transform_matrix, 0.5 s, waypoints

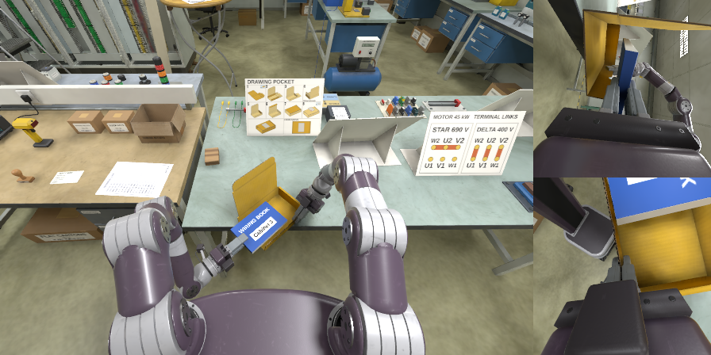R 467 -124 33, -36 48 -80, 76 65 5, 7. L 362 80 73, 68 -73 0, 0 0 100, 16. Base. Head 0 50. Camera 21 -2 828, 64 0 -77, 0 -100 0
right matrix: -0.546 0.755 -0.363 0.467 0.583 0.653 0.483 -0.124 0.602 0.052 -0.796 0.033; gripper: 0.007
left matrix: 0.734 -0.005 0.679 0.362 0.679 0.001 -0.734 0.080 0.003 1.000 0.004 0.073; gripper: 0.016
base: 0.000 0.000 0.000
head: -0.002 0.873

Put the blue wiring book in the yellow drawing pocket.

right matrix: -0.541 0.760 -0.360 0.467 0.587 0.648 0.486 -0.124 0.603 0.051 -0.796 0.033; gripper: 0.000
left matrix: 0.735 -0.012 0.678 0.393 0.678 0.004 -0.735 0.078 0.006 1.000 0.011 0.023; gripper: 0.000
base: 0.000 0.000 -0.001
head: 0.000 0.873
